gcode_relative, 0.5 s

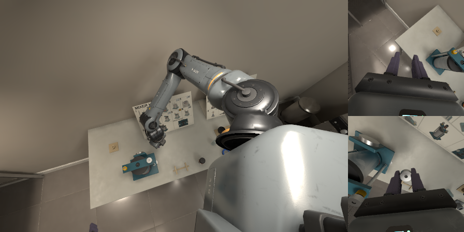R 314 -256 201, 0 0 -100, -34 -94 0, 28. L 470 196 344, 55 -21 -81, -36 -93 0, 34. Camera 174 -61 1050, 10 -43 -90, -97 -22 0

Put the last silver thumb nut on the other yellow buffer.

T1 G91 G1 X72.5 Y65.0 Z68.0 A0.0 B0.0 C0.0 S0.2
